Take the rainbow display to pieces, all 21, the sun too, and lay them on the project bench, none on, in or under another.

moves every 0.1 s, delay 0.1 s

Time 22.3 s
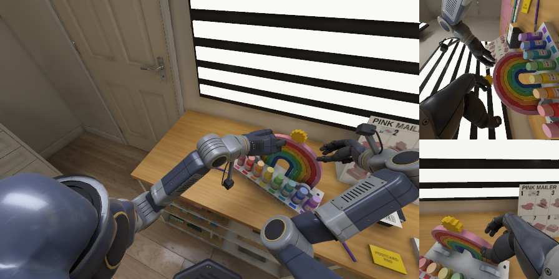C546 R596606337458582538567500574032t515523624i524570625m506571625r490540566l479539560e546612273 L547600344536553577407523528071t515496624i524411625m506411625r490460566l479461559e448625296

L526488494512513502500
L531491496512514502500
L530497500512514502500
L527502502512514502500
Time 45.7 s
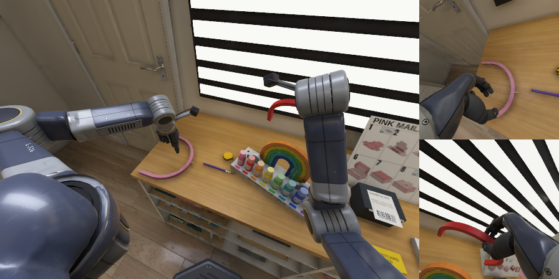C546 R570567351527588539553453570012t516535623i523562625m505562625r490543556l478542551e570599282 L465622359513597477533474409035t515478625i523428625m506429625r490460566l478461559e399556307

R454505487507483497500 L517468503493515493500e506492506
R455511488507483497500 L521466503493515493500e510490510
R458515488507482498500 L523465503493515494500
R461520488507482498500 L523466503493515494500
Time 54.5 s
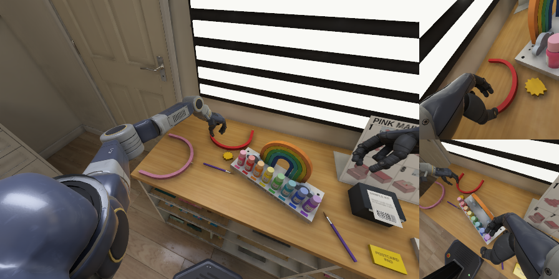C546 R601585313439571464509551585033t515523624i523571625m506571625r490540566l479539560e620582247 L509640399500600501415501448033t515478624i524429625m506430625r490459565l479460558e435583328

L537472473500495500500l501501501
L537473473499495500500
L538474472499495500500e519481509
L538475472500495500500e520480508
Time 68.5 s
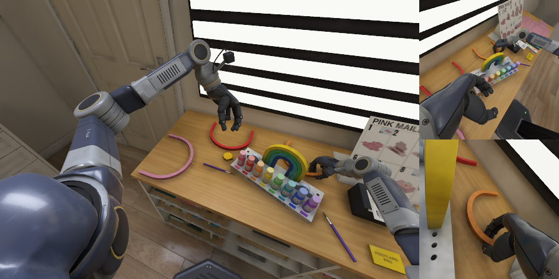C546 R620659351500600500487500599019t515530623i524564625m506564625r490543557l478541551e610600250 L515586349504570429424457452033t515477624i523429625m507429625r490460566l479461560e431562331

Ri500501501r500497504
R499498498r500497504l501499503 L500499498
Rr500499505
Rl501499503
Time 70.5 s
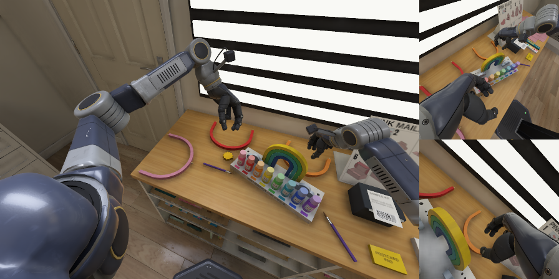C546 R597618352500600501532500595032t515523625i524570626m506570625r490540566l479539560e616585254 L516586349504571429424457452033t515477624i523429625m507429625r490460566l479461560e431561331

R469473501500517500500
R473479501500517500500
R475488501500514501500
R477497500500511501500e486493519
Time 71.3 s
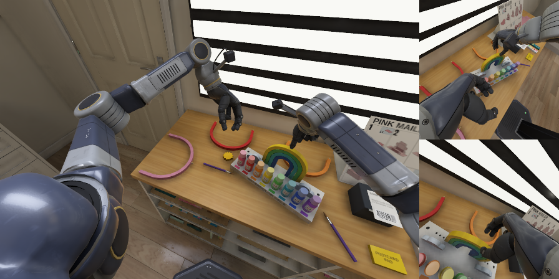C546 R578609352500600500566500575032t515523625i524570626m506570625r490540566l479539560e606578271 L516586349504571429424457452033t515477624i523429625m507429625r490460566l479461560e431561331

hold
hold
R501507499
R501514498t500505500i500494500m500496500
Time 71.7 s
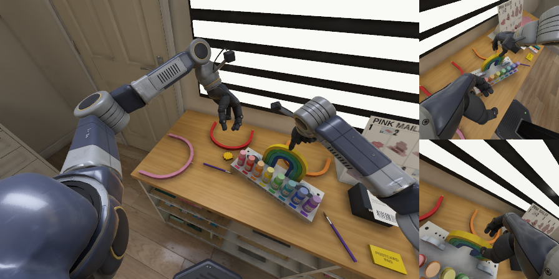C546 R578610353500600500567500574032t515523625i524570626m506570625r490540566l479539560e606579271 L516586349504571429424457452033t515477624i523429625m507429625r490460566l479461560e431561331

R501517498t500511500m500489500
R501515499500499500500t500506500i500493500
R500510499t500505500i500494500m500495500
R500503498t500506498i499496499m500498499
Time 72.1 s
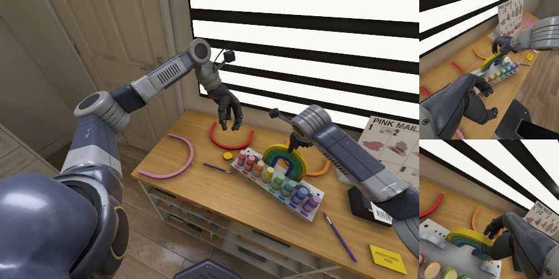C546 R578617353500600500567500575017t515530625i524564626m506562626r490540566l479539560e605583269 L516586349504571429424457452033t515477624i523429625m507429625r490460566l479461560e431561331

Rt502519493i498492496m500493496r500500498l500501498
Rt503528488i498488495m499488494r500500497l501500497
Rt503525490r500500497l501500497
Rt503527489i498486495m499487494r500500497l501501497
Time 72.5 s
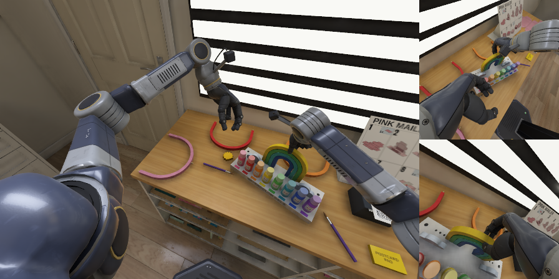C546 R578618352500600500566500575012t515534624i524561625m506561625r490540564l479539557e606583269 L516586349504571429424457452033t515477624i523429625m507429625r490460566l479461560e431561331

Rt503527488m500486493r500500497l501500498
Rt503526489i497487495m500487494r500500497l500500498
R500497499t503524490i498488495m500488494r500500497l500500498
R500490499t502523491i498488496l500500498
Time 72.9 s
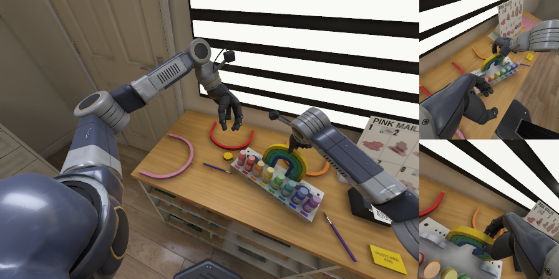C546 R578618352500600500566500575012t515534624i523561625m506561625r490540560l479539554e606583269 L516586349504571429424457452033t515477624i523429625m507429625r490460566l479461560e431561331

R500482499t502522491i498489496m499489495r500501497l500501498e501489504
R499473498502500498500t502521492e501486505
R498467498506500494500l500501499e502484504
R498462497510500491500m500490495r499501499l500501499e503483503
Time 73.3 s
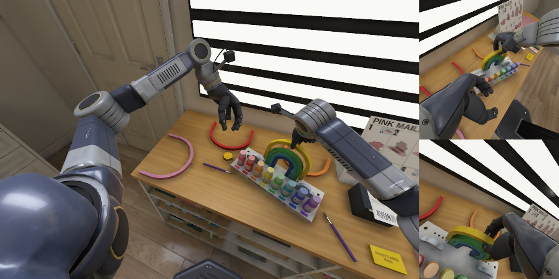C546 R578609352502600503566497575012t515534624i523561625m506561625r490541557l479540552e606580270 L516586349504571429424457452033t515477624i523429625m507429625r490460566l479461560e431561331

R498459496512500488500e503484502
R497460496513500487500r500501499l500501499e503483502
R495463496514500488500
R490469494513498489500
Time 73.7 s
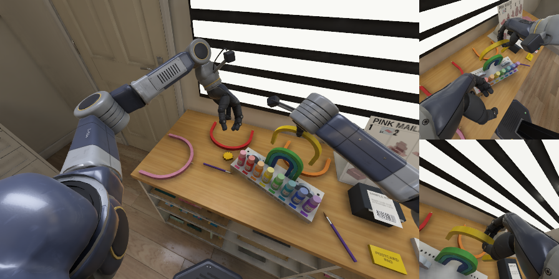C546 R578592352519596521563471572012t515534624i523561625m506561625r490542556l478542551e608572271 L516586349504571429424457452033t515477624i523429625m507429625r490460566l479461560e431561331

R485477492512495490500
R479486490510490493500
R475493488508485496500
R470500487507483498500e508504490
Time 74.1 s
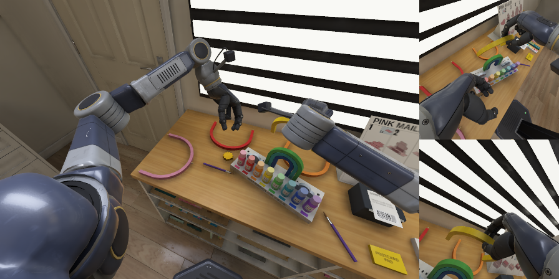C546 R571583349527588540551452572012t515534624i523561625m506561625r490542556l478542551e609569270 L516586349504571429424457452033t515477624i523429625m507429625r490460566l479461560e431561331

R467504486507483498500
R466505485507483497500t502522492m499489495r499501500
R466505486507483497500
R466505486507482498500
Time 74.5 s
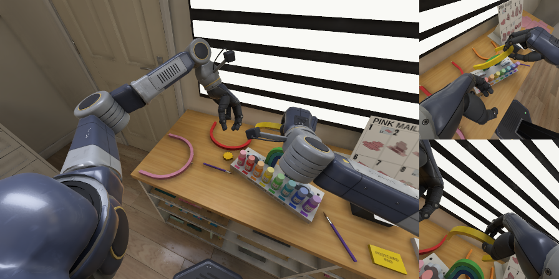C546 R556584344518582555529442576012t515534624i523561625m506561625r490542556l478542551e611572267 L516586349504571429424457452033t515477624i523429625m507429625r490460566l479461560e431561331

R466505486507482498500e503505493
R466505485507483498500
R467505486507483498500
R472504488506485498500
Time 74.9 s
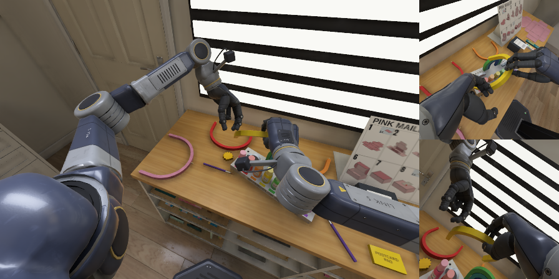C546 R541587338504575566507434575012t515534624i523561625m506561625r490543556l478542551e612575265 L516586349504571429424457452033t515477624i523429625m507429625r490460566l479461560e431561331

R478503491505489498500
R488501494503494499500t501521492e501500499
hold
R500499499
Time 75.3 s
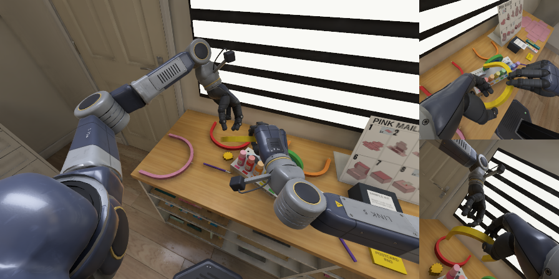C546 R533587336496571570496429571012t515534624i523561625m506561625r490543556l478542551e612577263 L516586349504571429424457452033t515477624i523429625m507429625r490460566l479461560e431561331

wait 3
R500500499
R501500499
hold
hold
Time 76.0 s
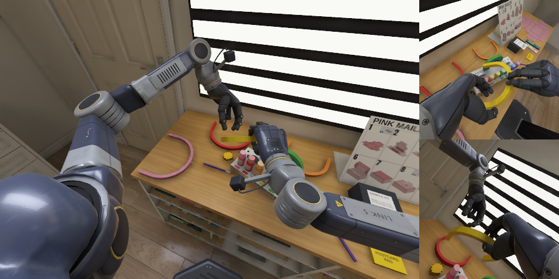C546 R533588336496571570496430571012t515534624i523561625m506561625r490543556l478542551e613577263 L516586349504571429424457452033t515477624i523429625m507429625r490460566l479461560e431561331

hold
L501506495499503499500
L503512492498505499500
L503513490498503499500
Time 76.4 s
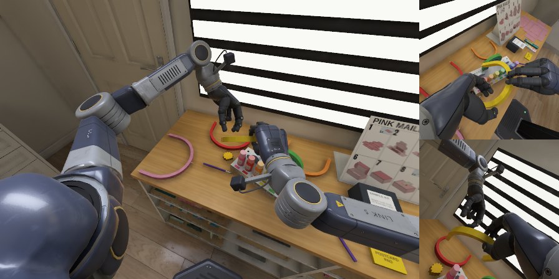C546 R533588336496571570496430571012t515534624i523561625m506561625r490543556l478542551e613577263 L516588348503570428422457455033t515477624i523429625m507429625r490460566l479461560e431562331

L501511489t500496500i500503500m500504500e496507498
L500510488t500488500i500511500m500512500e495505498
L500509488i500511500m500512500e495504498
L500505492t500495500i500506500m500504500e498504499
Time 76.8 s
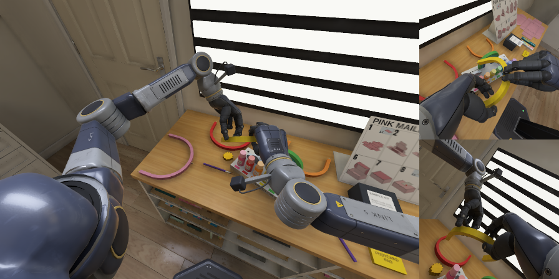C546 R533588336496571570496430571012t515534624i523561625m506561625r490543556l478542551e613577263 L517593344502569427421457457019t515470624i523436625m507437625r490460566l479461560e430566330

L500501497t501491497i500505498m499505498r500500499l500500499e500500500
Lt502477491i499510496m499511495r500500497l501500497e502499501
Lt504465483i497517493m499517491
Lt505465482i497517493m499518491r500500497l501499497
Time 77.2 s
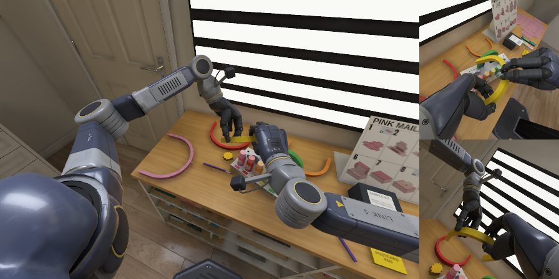C546 R533588336496571570496430571012t514534624i523561625m506561625r490543556l478542551e613577263 L517594343502569427421457456010t515465623i524440625m506440625r490460564l479461558e429566330

Lt505465482i497518493r500500497l501500497
Ll500500498
Lt505466483r500500497l500500498
Lt504467484i498517493m499517491l500500498
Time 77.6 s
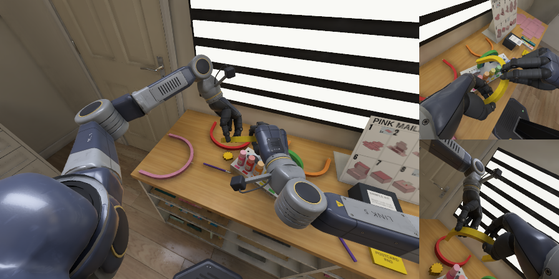C546 R533588336496571570496430571012t514534624i523561625m506561625r490543556l478542551e613577263 L517594343502569427421457456009t515465623i523441625m506441625r490460560l479461555e429566330

Lt504469485i498516494m499516492r500499497l500499498
Lt504471486i498515494m500515492l500499498
Lt504472487i497514494m500514493
Rt501517494i500492498m500491496 Lt503474489i497513495r499499499l500499499
Rt500506498i500497499m500497498 Lm498513494l500499499
R500498498t500499500i500501500m500501500 Lt503475489r500499499
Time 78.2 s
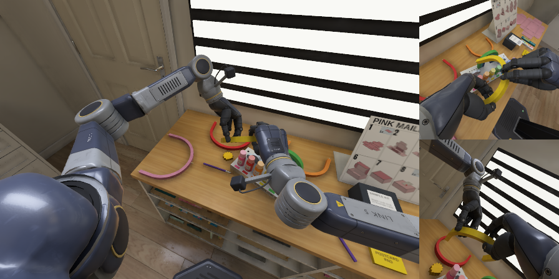C546 R533588336496571570496430571013t514534624i524561625m506561625r490543556l478542551e613577263 L517594343502569427421457456009t515465623i523441625m506441625r490459557l478459552e429566330

Rt500498500i499502500m500502500 Lr500499499l500499499
R500498497t500497500i499503500m500503500
R500494493t500497500i500504500m500504500 Lt503474489m500514493r500499499
R500488487t500495500i500504500m500504500r500499502l500499502 L500500500t503473488i498514494
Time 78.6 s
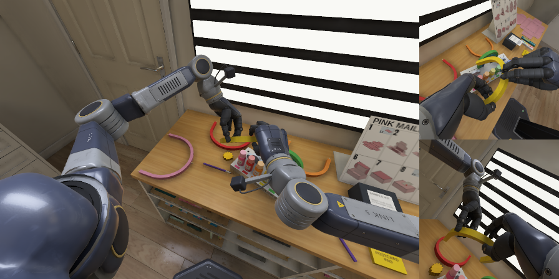C546 R533587335496571570496430571019t514530624i523564625m506564625r490543556l478542551e613577263 L517594343502569427421457456009t515465623i523440625m506441625r490458556l478458551e429566330

R500481481497503501500t501494500i501505500m500505500r500499504l500499503 L499506505501499501500
R502477479494506502500l501498506e496485512 L498513512503498501500
R511486487493507503500r500499506l500499504e500487504 L494521524505495502500
R522498499492508503500l500500503 L489525533506493503500
